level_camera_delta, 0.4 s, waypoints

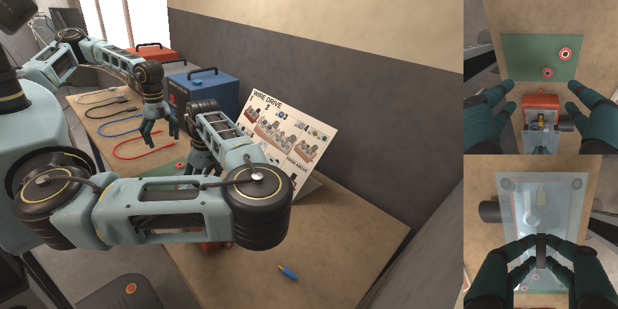R -54 479 516, 0 100 1, -76 1 -65, 7, tips 19 -11 130, 19 12 130, -19 12 130, -19 -12 131. L -217 455 707, 9 99 -11, 76 0 65, 74, tips 18 45 131, 19 -45 131, -19 -46 131, -19 45 131. Base. Camera 1456, 3 58 81, 100 -6 0

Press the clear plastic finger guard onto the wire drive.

R499504501500500500493t500526485i500459467m500465477r500533481 L500500500t500500500i500500500m500500500r500500500 B500500500
